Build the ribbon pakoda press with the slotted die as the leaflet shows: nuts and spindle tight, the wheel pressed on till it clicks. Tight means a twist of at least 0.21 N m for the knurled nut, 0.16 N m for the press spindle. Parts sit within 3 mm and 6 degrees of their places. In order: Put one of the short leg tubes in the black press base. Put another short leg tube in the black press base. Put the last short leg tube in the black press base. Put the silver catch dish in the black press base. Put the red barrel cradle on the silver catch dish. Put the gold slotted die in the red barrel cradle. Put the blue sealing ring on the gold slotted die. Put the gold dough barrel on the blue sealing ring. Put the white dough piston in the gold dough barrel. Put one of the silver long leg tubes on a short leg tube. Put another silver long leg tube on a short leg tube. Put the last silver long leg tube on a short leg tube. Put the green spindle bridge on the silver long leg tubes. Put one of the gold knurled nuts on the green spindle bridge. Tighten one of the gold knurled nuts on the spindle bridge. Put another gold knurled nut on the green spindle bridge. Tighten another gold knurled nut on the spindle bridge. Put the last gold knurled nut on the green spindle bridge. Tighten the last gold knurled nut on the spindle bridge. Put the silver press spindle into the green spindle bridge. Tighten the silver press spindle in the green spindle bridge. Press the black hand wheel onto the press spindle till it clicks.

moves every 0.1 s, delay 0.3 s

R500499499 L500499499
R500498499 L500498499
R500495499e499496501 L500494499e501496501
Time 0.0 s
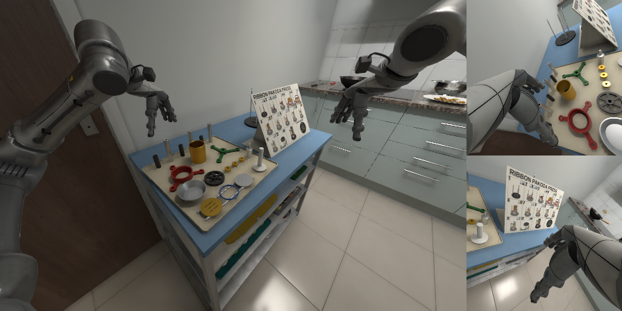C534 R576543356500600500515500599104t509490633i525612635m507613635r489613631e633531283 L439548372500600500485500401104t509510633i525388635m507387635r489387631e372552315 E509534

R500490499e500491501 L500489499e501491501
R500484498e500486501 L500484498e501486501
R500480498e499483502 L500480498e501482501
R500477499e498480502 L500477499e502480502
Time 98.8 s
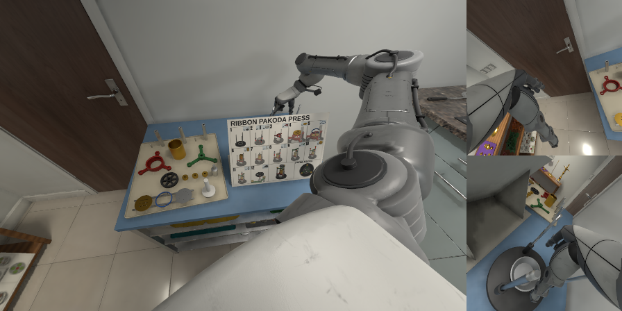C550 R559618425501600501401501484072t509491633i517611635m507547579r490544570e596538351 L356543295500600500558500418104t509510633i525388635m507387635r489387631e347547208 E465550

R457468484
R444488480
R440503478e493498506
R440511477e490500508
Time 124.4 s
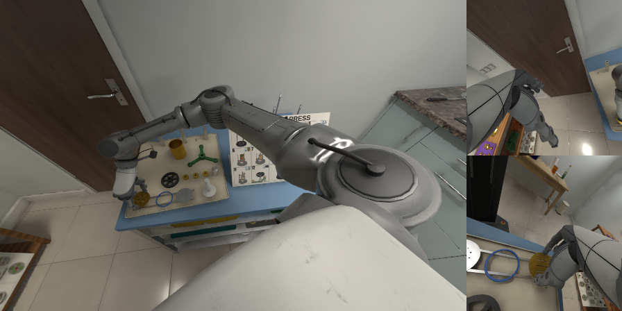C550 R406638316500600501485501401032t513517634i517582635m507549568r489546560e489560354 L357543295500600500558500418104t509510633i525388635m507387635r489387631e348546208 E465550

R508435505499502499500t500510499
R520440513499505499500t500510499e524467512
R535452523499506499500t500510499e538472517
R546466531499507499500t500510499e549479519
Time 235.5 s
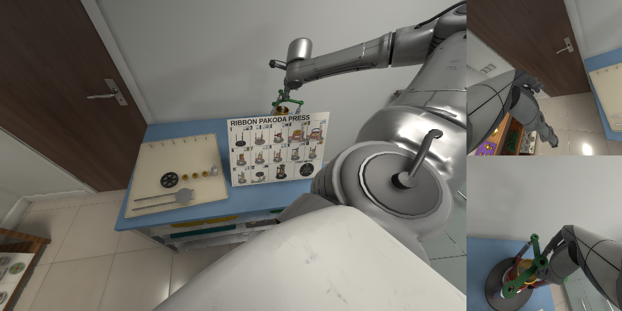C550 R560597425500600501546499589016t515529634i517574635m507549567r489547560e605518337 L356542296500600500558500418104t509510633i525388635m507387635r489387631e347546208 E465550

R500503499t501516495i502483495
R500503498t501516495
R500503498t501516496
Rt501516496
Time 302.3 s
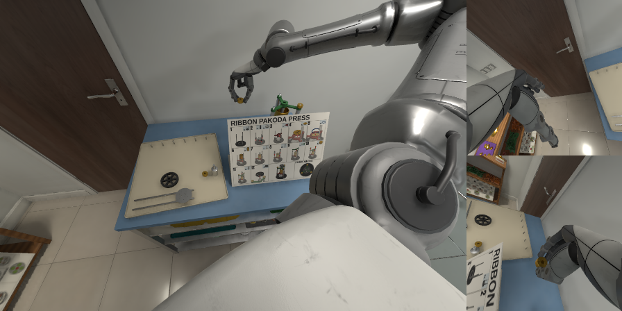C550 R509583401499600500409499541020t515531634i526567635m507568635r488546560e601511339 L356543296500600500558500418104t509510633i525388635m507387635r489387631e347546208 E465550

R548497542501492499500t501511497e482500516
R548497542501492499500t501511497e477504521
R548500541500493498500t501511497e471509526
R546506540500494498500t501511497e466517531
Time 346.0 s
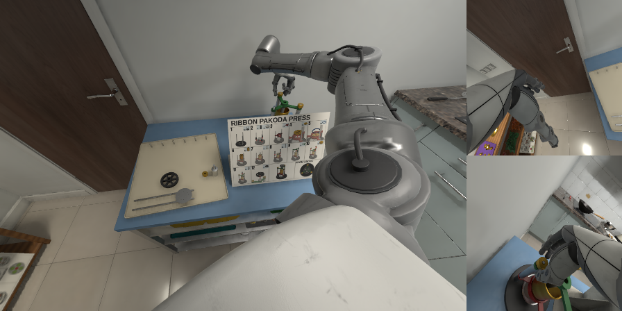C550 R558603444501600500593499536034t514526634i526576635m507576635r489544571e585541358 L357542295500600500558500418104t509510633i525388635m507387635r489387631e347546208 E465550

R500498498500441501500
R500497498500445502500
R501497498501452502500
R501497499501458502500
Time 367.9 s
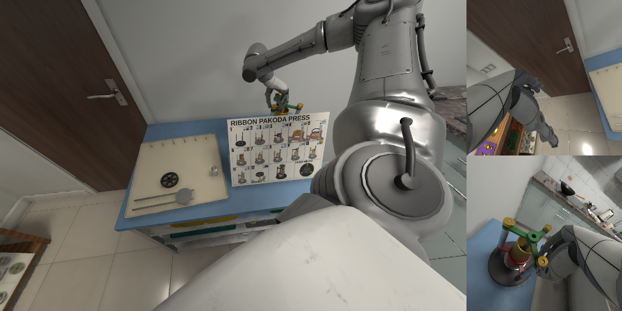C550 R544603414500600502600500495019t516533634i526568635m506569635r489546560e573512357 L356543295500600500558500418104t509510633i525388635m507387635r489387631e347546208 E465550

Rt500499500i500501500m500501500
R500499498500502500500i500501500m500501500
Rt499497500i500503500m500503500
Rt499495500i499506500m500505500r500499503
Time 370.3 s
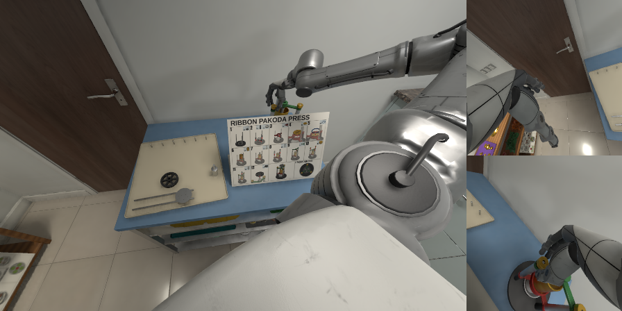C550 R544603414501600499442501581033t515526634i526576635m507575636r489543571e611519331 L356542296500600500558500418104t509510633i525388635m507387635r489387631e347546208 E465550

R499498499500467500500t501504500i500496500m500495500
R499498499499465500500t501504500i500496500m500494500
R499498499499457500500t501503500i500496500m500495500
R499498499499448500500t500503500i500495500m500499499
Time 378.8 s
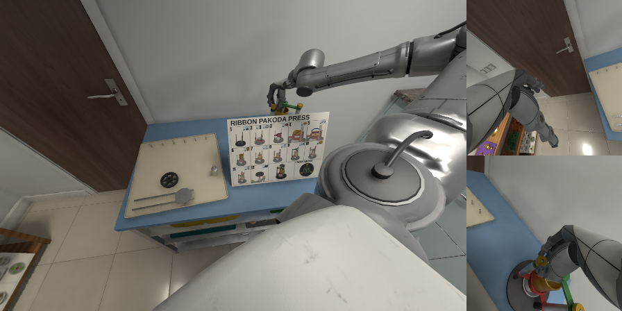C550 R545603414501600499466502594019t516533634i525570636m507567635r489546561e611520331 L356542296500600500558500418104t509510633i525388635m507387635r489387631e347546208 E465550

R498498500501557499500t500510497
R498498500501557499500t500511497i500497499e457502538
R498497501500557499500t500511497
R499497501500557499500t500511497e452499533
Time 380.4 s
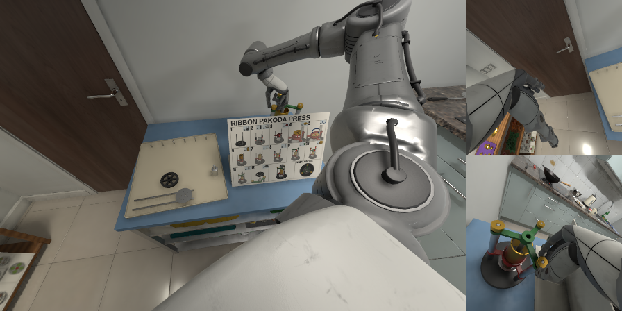C550 R545603414500600500595500469027t515528634i526573635m507571636r489547561e574522360 L356543295500600500558500418104t509510633i525388635m507387635r489387631e347546208 E465550

R502494500t500501500r500500504
Rm500499500r500500503
hold
hold
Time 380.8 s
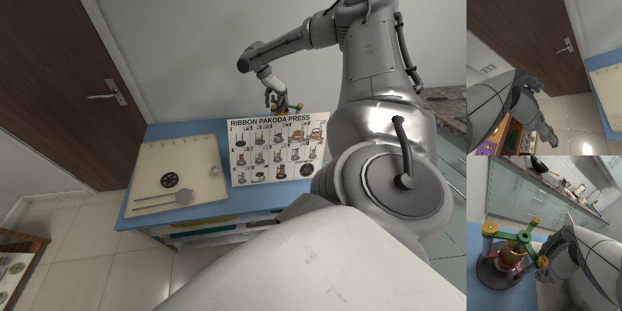C550 R545603414500600500590500456035t514525634i526575635m507577635r489543569e566513360 L356543295500600500558500418104t509510633i525388635m507387635r489387631e347546208 E465550

R501500499500477500500
R500500499500453500500
R500499497501443500500e541505485
R500498497501442500500
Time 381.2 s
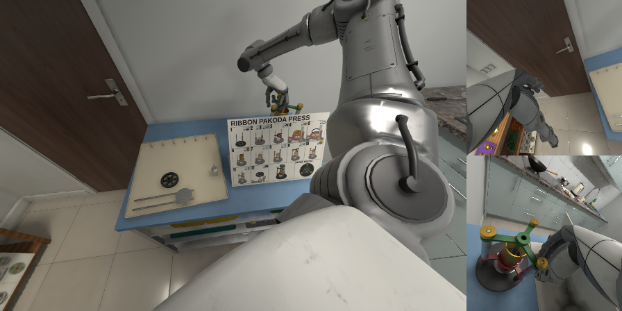C550 R545603414500600500591500459034t514526634i526575635m507576635r489543571e567512359 L356543295500600500558500418104t509510633i525388635m507387635r489387631e347546208 E465550

R501498498501442500500
R501499499500442501500
R501500498500441501500
R501499498501441501500
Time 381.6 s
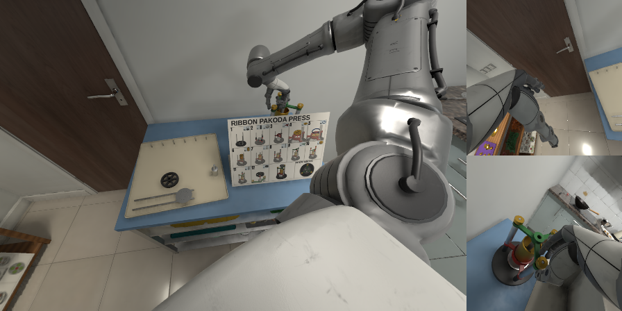C550 R545603414501600500592499540034t514526634i526575635m507576635r489543571e586514352 L356542295500600500558500418104t509510633i525388635m507387635r489387631e347546208 E465550

R501499498501442501500
R501498498500443501500
R501498498500448501500
R501498499501454502500
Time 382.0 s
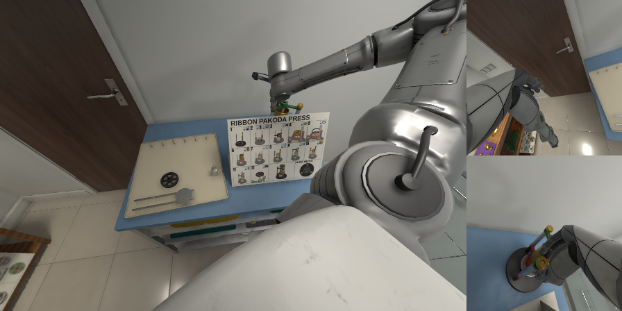C550 R545603414502600499530500596034t514526634i526575635m507576635r489543571e605518338 L356543296500600500558500418104t509510633i525388635m507387635r489387631e347546208 E465550

R501498500501458502500
R501497500500462501500
R501497500500467501500
R501498499500468501500t500501500i500499500
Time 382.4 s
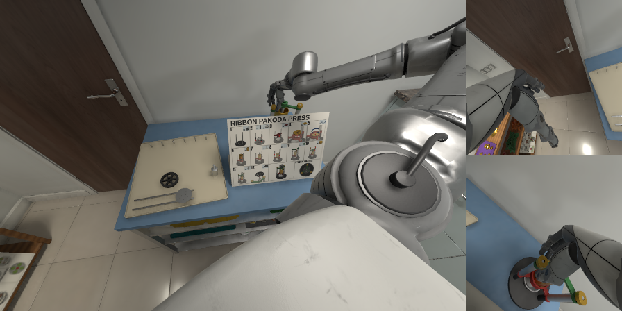C550 R545603414502600500458501591034t514526634i526575635m507576635r489543571e612519331 L356543296500600500558500418104t509510633i525388635m507387635r489387631e347546208 E465550

R501498499500467500500t501505500i500496500m500496500
R499497499500466500500i500495500m500495500
R498497499499465500500t501505500i500499500m500495500e482504522
R498498498499461500500t501504500i500501500m500495500
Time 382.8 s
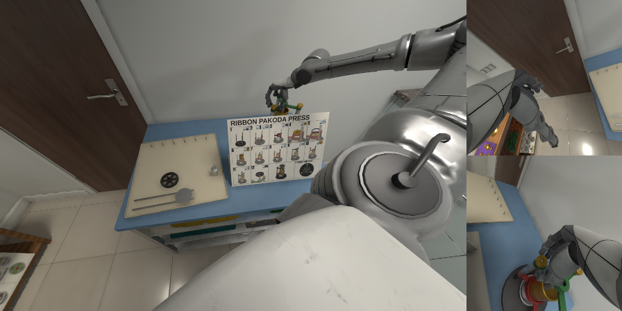C550 R546603414501600501419501559033t515526634i526575635m507576635r489543571e609518333 L356543296500600500558500418104t509510633i525388635m507387635r489387631e347546208 E465550

R500500498498452500500t501504500m500495500
R499499499498445500500t501504500m501500500
R499499499498442499500t500502499i499497499m500499499
R499499498499463499500t500506498i499495499m500497498r500500498
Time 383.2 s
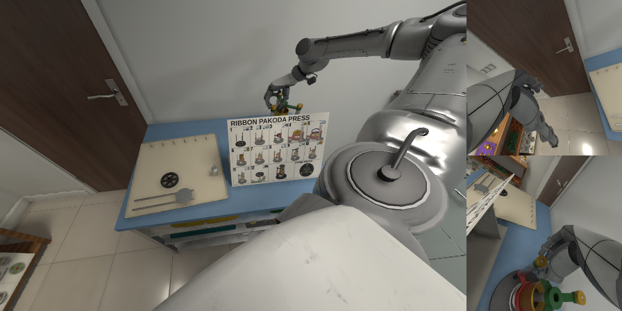C550 R545603414501600502400501507024t515532634i526574636m507570636r489543571e600521343 L356543296500600500558500418104t509510633i525388635m507387635r489387631e347547208 E465550

R500499497499508499500t501510497i499493499m500494498r500500497
R501498496499543499500t501510497r500500497e527488477
R503498496500556500500t501509497m500497499r500500497e535484467
R502499496500554500500t501510497r500500497
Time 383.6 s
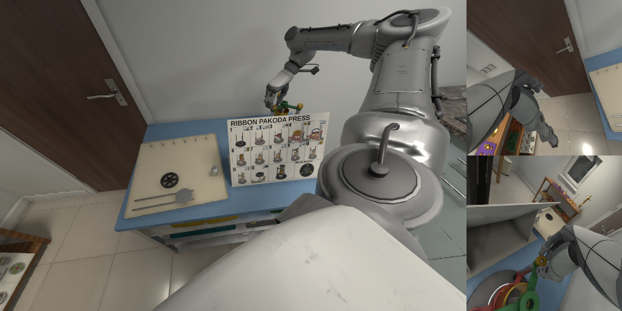C551 R545603414500600501414500449021t516533634i525572635m507569635r489543570e593525350 L356543295500600500558500418104t509510633i525388635m507387635r489387631e348546207 E465550

R500499497500546501500t500510498r500500497
R500499497501540501500t500509498r500500497
R500499497501536500500t500510498i499494499m500496499r500501497
R499499498501534500500t500509497i499494498r500501497
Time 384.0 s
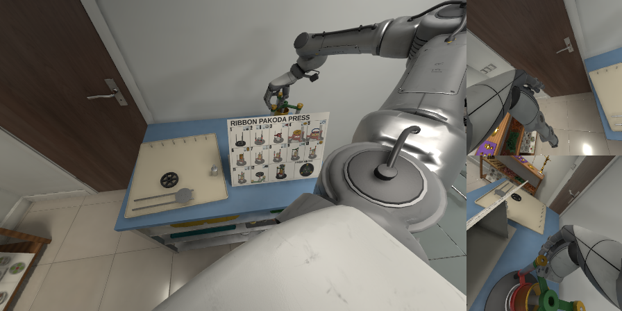C550 R545603415501600500403502523019t516534633i526572636m507568635r489543566e605519338 L356542295500600500558500418104t509510633i525388635m507387635r489387631e347546208 E465550

R499499498502533501500t500509497
R499499497502532501500t500510497r500501498
R498498498501534501500t500510498
R498499498501537501500t500510498r500501499
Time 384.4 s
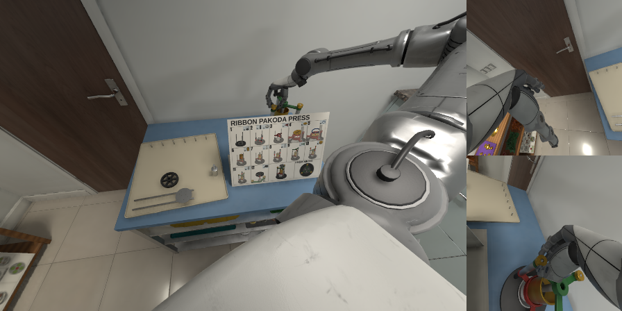C550 R545603415501600499427502568019t516534634i526571635m507568635r489544562e611519331 L356542296500600500558500418104t509510633i525388635m507387635r489387631e347546208 E465550

R498498498502540500500t500510497r500502499
R498499499501546500500t500510497
R498499500501553500500t500510497
R498498500501556500500t500510497e468501534
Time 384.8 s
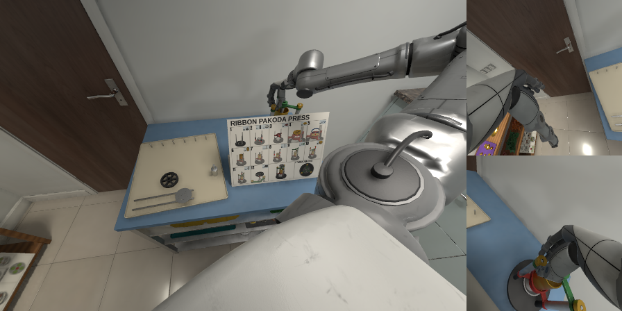C550 R545603414500600499471501596019t516534634i525571635m507567635r489545561e611520331 L356542296500600500558500418104t509510633i525388635m507387635r489387631e347546208 E465550

R498499501501558499500t500511497i500496499
R499498501501558498500t500511497
R499499501501558498500t501511497
R499499501500558499500t501511497e452499532
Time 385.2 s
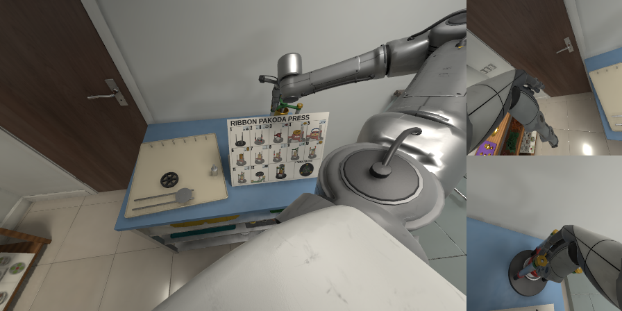C550 R545603414499600499546501589019t516533634i525570635m507567635r489547560e600521344 L356542296500600500558500418104t509510633i525388635m507387635r489387631e347546209 E465550

R500498501500558499500t500510497m500498499
R500498501500545498500t500504499i500499500m500499500
R501499501500526498500t500499500i500500499m500499500
R501498501500514499500i500501500m500501500
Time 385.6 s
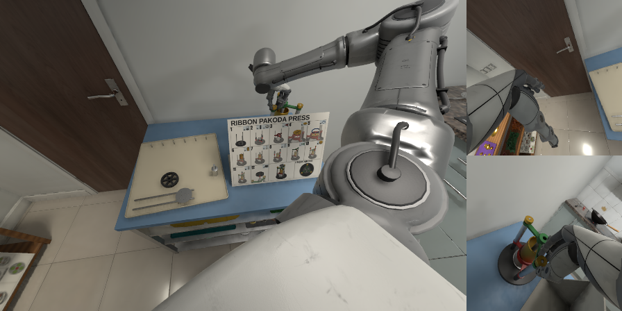C550 R545603414498600500597501524019t516533634i526570635m507567635r489547560e583521356 L356543296500600500558500418104t509510633i525388635m507387635r489387631e347546209 E465550

R502498500500511499500t500499500
R501499500501511499500t500499500i500502501m500501500
R500499500501511499500t500499500i500502500m500502500e489500505
R500499500500510500500t499495500i500505500m500506500r500499502
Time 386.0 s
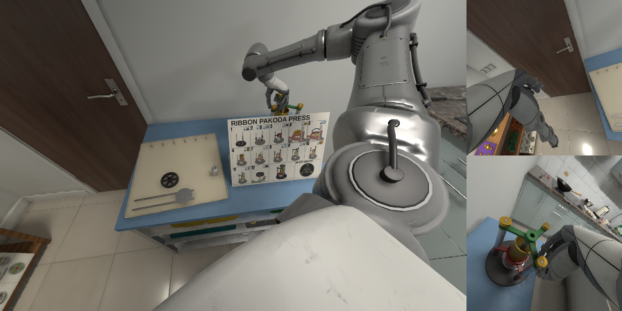C550 R545603414500600500599500487023t515531634i526570634m507568635r489547560e578522359 L356543295500600500558500418104t509510633i525388635m507387635r489387631e347546208 E465550

R501499499500510500500m500508500r500498505
R501499499500511500500m500506500r500499506e489499504
R498501498499510500500t500499500i500500501r500499506e479489505
R498500498499510500500r500499505e465470503
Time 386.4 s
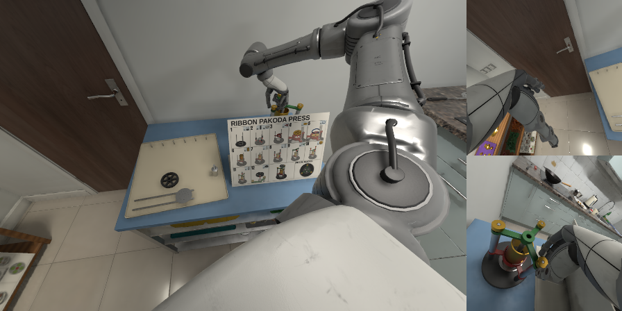C550 R545603414500600500596500471030t515527634i526574635m507572635r489546561e575522360 L356543295500600500558500418104t509510633i525388635m507387635r489387631e347546208 E465550

R501496499501507500500m500499500r500498505e469470501
Re484485500
hold
hold
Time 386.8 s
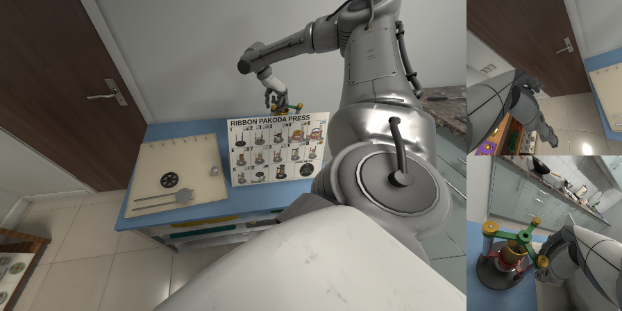C550 R544604414500600500590500457035t514525634i526576636m507576635r489544569e565513360 L356542295500600500558500418104t509510633i525388635m507387635r489387631e347546208 E465550

hold
hold
R500499499500477500500
R501499499500453500500e531502490
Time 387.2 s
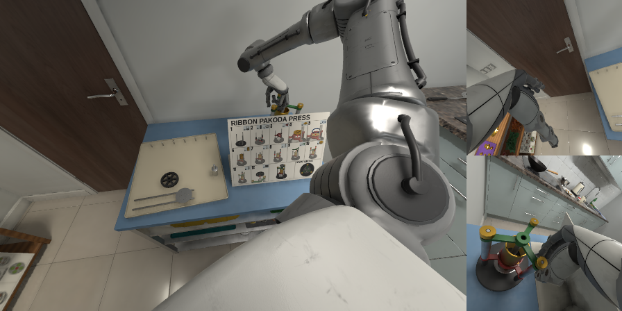C550 R545603414500600500590500456034t514525634i526575636m507575635r489543571e565511360 L356542295500600500558500418104t509510633i525388635m507387635r489387631e347546208 E465550

R502499498500443500500e545510486
R502499498500442500500
R501499499501442501500
R499499499501442501500
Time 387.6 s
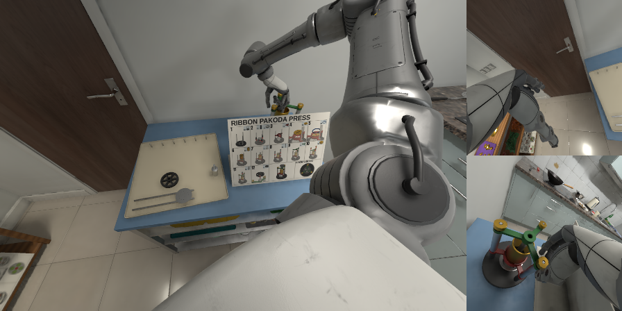C550 R545603414500600500600500498034t514525634i526575636m507575635r489543571e577513356 L357543295500600500558500418104t509510633i525388635m507387635r489387631e348546208 E465550

R499499498500441501500
R500499498500442501500
R501498498501442502500
R501498498501443502500
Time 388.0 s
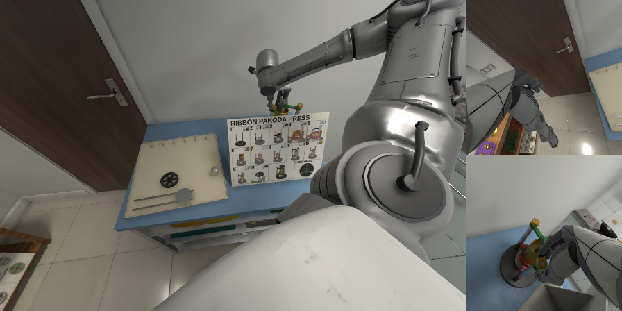C550 R545603415501600499567500574034t514525634i526575636m507575635r489543571e596516345 L356543295500600500558500418104t509510633i525388635m507387635r489387631e347546208 E465550

R501498498501448501500
R501498499501455501500
R501498500500459502500
R501498500500463502500
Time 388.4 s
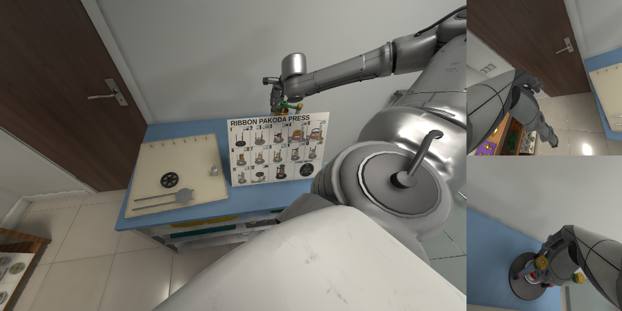C550 R545603414501600499489501599034t514525634i526575636m507575635r489543571e610519333 L356542296500600500558500418104t509510633i525388635m507387635r489387631e347546208 E465550

R501497500500467501500
R501497499500468500500t500501500i500498500
R500498499500467500500t501505500i500495500m500497501
R499498499500465501500t501506500i500493500m500496501
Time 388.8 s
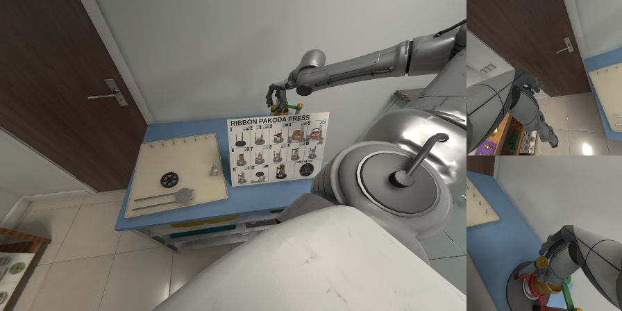C550 R545604414501600499436501577034t514525634i526575636m507575635r489543571e611519331 L356543296500600500558500418104t509510633i525388635m507387635r489387631e347546208 E465550

R499498499499464501500t501505500i500498499m500495500e481504522
R499497499499460500500t501505500m500494499
R499499498499451500500t501504500m500494499
R499498498499444500500t501504500m500499500
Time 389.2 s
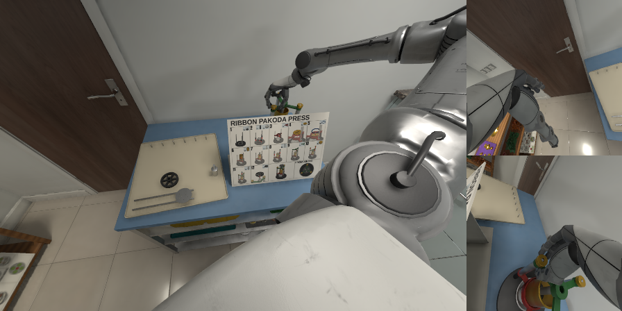C550 R545603415501600501407500537026t515530634i526572636m507572636r489543571e605518337 L356543296500600500558500418104t509510633i525388635m507387635r489387631e347546208 E465550

R499499498498442500500t500502500i499500500
R499499498498464500500t500504499i499498500m500498499
R500499497499508499500t501508498i499496500m500494498r500501497
R501498497500543499500t501512497i499494499m500493498r500500497
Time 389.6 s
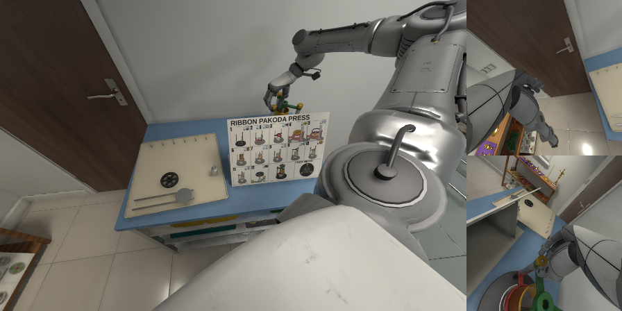C550 R545603415500600501406500465021t516533635i526573635m507569636r489543571e591524351 L356542296500600500558500418104t509510633i525388635m507387635r489387631e347546208 E465550

R502498496500556500500t501510497i500496499m500496499r500500497
R502498497500555500500t501511496i500496498m500495498r500500497
R500498497500546500500t501510497r500500497
R499498497501539501500t500509497r500500497
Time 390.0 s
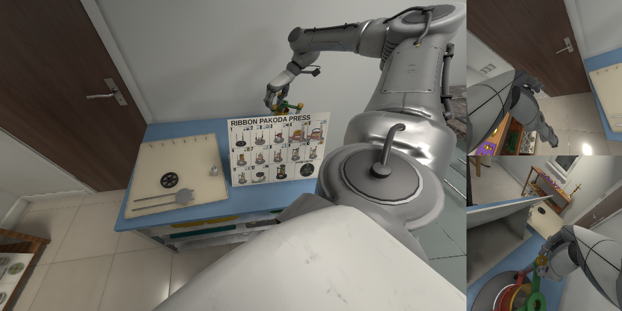C550 R545603415501600500401501484019t516534634i525572636m507568635r489544569e600522344 L357542295500600500558500418104t509510633i525388635m507387635r489387631e347546207 E465550

R499498498501536501500t500509497i499495499r500501497
R499498497501534501500t500510497r500501497
R499497497501533500500t500510497r500501497
R498497498502532500500t500510497r500501497
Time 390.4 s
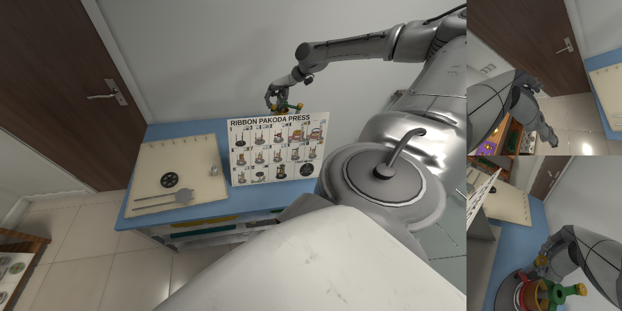C550 R546603415501600499412502548019t516535634i526572635m507568635r489544565e609519334 L356542296500600500558500418104t509510633i525388635m507387635r489387631e347546208 E465550

R498498498502534501500t500510497
R498497498502537501500t501510497r500501499
R498497499501540500500t501510497r500501499
R498498499501546500500t501510497e485500518
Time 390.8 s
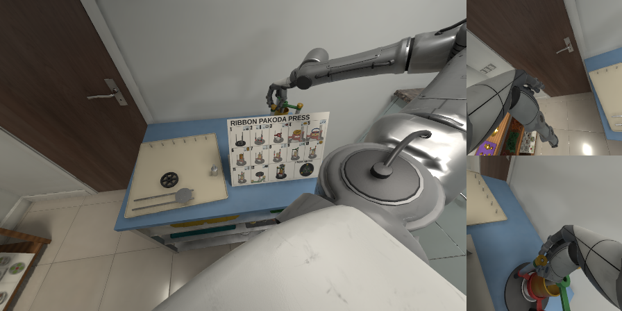C550 R545603414501600499445502584019t516534634i526571635m507567635r489545561e612520330 L356542296500600500558500418104t509510633i525388635m507387635r489387631e347546208 E465550

R498498500501553500500t501511497
R498497501501557499500t501511497m499496499
R498497501501557499500t501511497m499497499
R498497501501558498500t501511497i500498499
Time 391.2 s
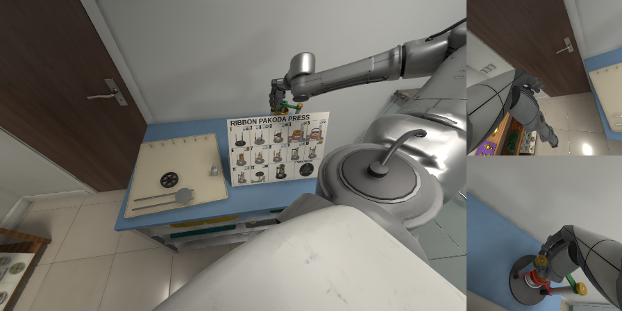C550 R545603414499600499506501600019t516534634i526571635m507567635r489546560e607520336 L356542296500600500558500418104t509510633i525388635m507387635r489387631e347546209 E465550

R499498501500559498500t501512497m500498499
R499498501500558498500t501512497i500498500e452499532
R500497501500557498500t501511497
R500497502500544498500t500505499i500499500m500499500e463500520
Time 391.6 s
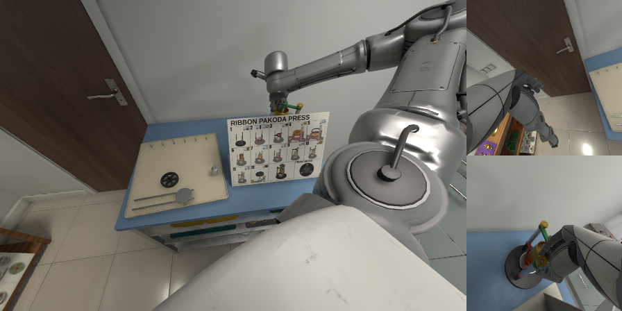C550 R545603414499600500579501562019t516533634i526570634m506566635r489546560e592521351 L356542296500600500558500418104t509510633i525388635m507387635r489387631e347546209 E465550

R501498501500526498500t500499500i500500499m500499500
R502497501500515499500m500500499
R502498501500511499500t500499500i500501500m500500499
R501498500500511499500i500502501m500501500
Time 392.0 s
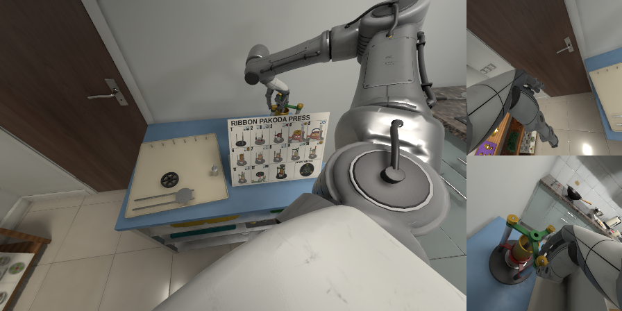C550 R545604414500600500600500496020t516533634i526570635m506567635r489546560e579521358 L356543296500600500558500418104t509510633i525388635m507387635r489387631e348546208 E465550

R500499500500511500500t500499499i500503500m500502500
R500499499501511500500t499496499i500505500m500507500r500499502
R501499499500510500500t499495499i500505500m500509500r500499505
R501499499500510500500t499497500m500506500r500497507
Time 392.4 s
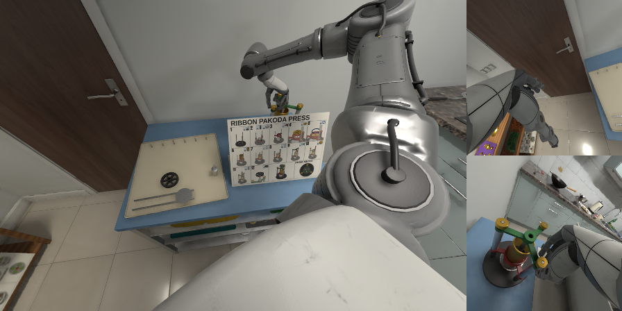C550 R545603414500600500598500478024t515529635i526572635m506568635r489546560e576522359 L356543295500600500558500418104t509510633i525388635m507387635r489387631e347546208 E465550

R498501498499510500500i500501501r500498507e482493505
R498501498500510500500i500499501r500499506e468473504
R500496500501507499500r500500504e470471501
R502494500e485486500
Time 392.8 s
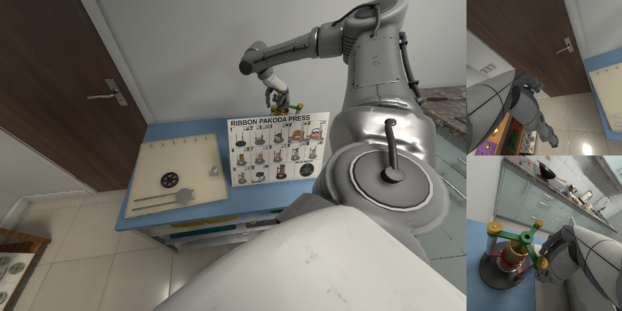C550 R545604414500600500593500464035t514525634i526577635m506576635r489544566e572521360 L356543295500600500558500418104t509510633i525388635m507387635r489387631e347546208 E465550

R502497498500501500500r500500501e494498501
hold
hold
R500500499500476500500
